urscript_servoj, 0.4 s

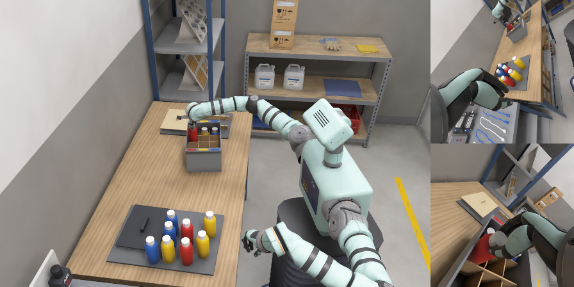R joints 74 82 -77 66 90 -104 140, 500 -648 208, 10 -14 -99, -19 -97 12, 25, tips 13 16 105, 18 54 106, 3 53 105. L joints 28 100 2 120 148 -79 1, 363 280 341, 5 -4 -100, -50 86 -6, 12, tips 12 -27 105, 17 -52 105, 4 -51 106. Torso joints 301. Base. Camera 554 993 1307, -8 -80 -60, -99 11 -1
servoj([1.2935, 1.4320, -1.3451, 1.1549, 1.5668, -1.8131, 2.4466]) # right
rq_move(176) # right
set_thumb([0.013, 0.016, 0.105]) # right
set_index([0.018, 0.054, 0.106]) # right
set_middle([0.003, 0.053, 0.105]) # right
servoj([0.4828, 1.7455, 0.0308, 2.0971, 2.5791, -1.3815, 0.0141]) # left
rq_move(218) # left
set_thumb([0.012, -0.027, 0.105]) # left
set_index([0.017, -0.052, 0.105]) # left
set_middle([0.004, -0.051, 0.106]) # left
set_torso([0.301])
set_base([0.000, 0.000, 0.0000])

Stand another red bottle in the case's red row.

servoj([1.1964, 1.3717, -1.3380, 1.0440, 1.5483, -1.6630, 2.3589]) # right
rq_move(222) # right
set_thumb([0.015, 0.035, 0.101]) # right
set_index([0.017, 0.043, 0.102]) # right
set_middle([0.004, 0.046, 0.103]) # right
servoj([0.4767, 1.7460, 0.0365, 2.0973, 2.5798, -1.3816, 0.0132]) # left
set_index([0.018, -0.052, 0.105]) # left
set_middle([0.004, -0.052, 0.106]) # left
